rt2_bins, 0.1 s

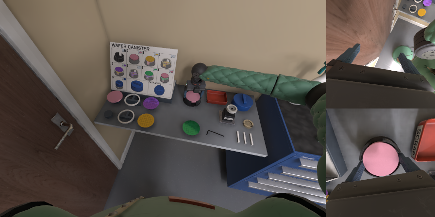R 785 -220 896, 7 0 -100, -2 -100 0, 95. L -9 453 1543, 47 19 -86, 0 -98 -22, 110. Base. Head -2 52. Camera 136 -5 1594, 62 -2 -79, -3 -100 0

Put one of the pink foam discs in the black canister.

0 128 128 122 128 128 128 35 128 128 128 128 128 128 0 128 128 128 128 128
